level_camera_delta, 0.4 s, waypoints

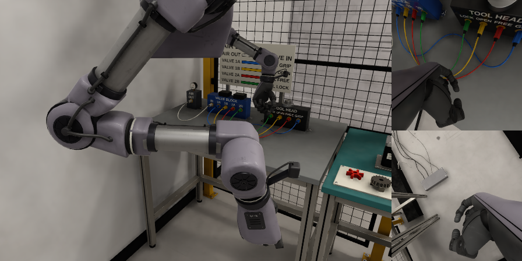R 161 437 512, 33 55 77, 6 80 -60, 5, tips 15 32 109, 22 61 109, 5 43 74, -11 40 66, -27 37 60. L 315 432 1183, 17 70 -69, 40 -69 -60, 5, tips 16 -32 109, 22 -61 110, 5 -44 74, -11 -40 66, -27 -37 59. Base. Camera 559, -1 39 92, 100 2 0

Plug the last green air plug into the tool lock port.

R500500500500500500499t501500500i500500500m500500499r500501500l500500500 L500496484501510499501t500500500i500501500m500500500r500500500l500501500
